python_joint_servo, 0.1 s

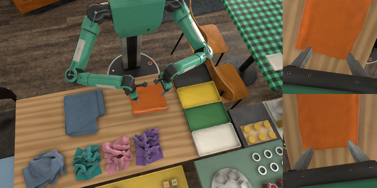R joints 53 34 -56 110 -110 98 -30, 531 -114 113, -1 21 -98, 100 7 0, 88. L joints 52 28 -56 110 -115 100 -18, 521 66 115, 2 -21 -98, -100 -7 0, 88. Torso joints 648. Base. Camera 1034 -239 1293, -39 13 -91, 25 97 3
right.servo_j([0.921, 0.597, -0.985, 1.911, -1.920, 1.708, -0.532])
right.gripper.move(0.088)
left.servo_j([0.903, 0.487, -0.986, 1.926, -2.008, 1.747, -0.318])
left.gripper.move(0.088)
torso.move(0.648)
base.move(0.000, 0.000, 0.000)

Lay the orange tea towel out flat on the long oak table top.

right.servo_j([0.953, 0.569, -1.003, 1.841, -1.877, 1.709, -0.709])
left.servo_j([0.877, 0.478, -0.980, 1.974, -2.063, 1.749, -0.139])
